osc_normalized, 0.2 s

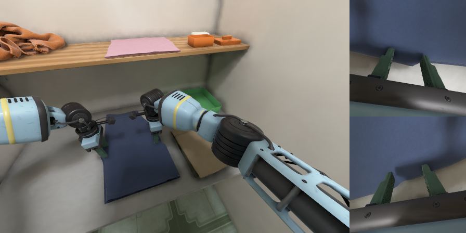R 587 74 846, -2 7 -100, 96 28 0, 52. L 526 292 840, 1 -8 -100, -96 -28 1, 50. Base. Head -3 42. Camera 195 -4 1323, 74 -4 -67, -5 -100 0

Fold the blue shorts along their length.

[0.000, -0.011, -0.060, -0.020, -0.004, 0.003, 0.05, -0.019, 0.014, -0.051, 0.018, 0.006, -0.002, 0.04, 0.000, 0.000, 0.000, 0.000, 0.000]
